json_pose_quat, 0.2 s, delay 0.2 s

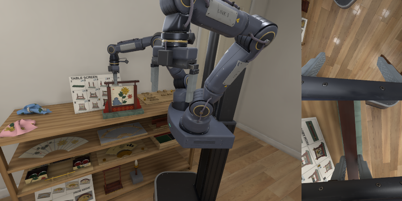R 556 -216 269, 0 0 -100, -34 94 0, 23. L 259 460 415, 0 0 -100, -71 71 0, 110. Base. Camera 327 864 544, -3 -93 -36, -100 2 3
{"right": {"position": [0.556, -0.216, 0.269], "rotation": [0.001, -0.173, 0.985, -0.001], "gripper": 0.023}, "left": {"position": [0.259, 0.460, 0.415], "rotation": [0.001, 0.383, -0.924, 0.000], "gripper": 0.110}, "base": [0.000, 0.000, 0.000]}

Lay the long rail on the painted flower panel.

{"right": {"position": [0.557, -0.215, 0.258], "rotation": [0.000, -0.173, 0.985, -0.001], "gripper": 0.001}, "left": {"rotation": [0.000, 0.383, -0.924, 0.000]}}
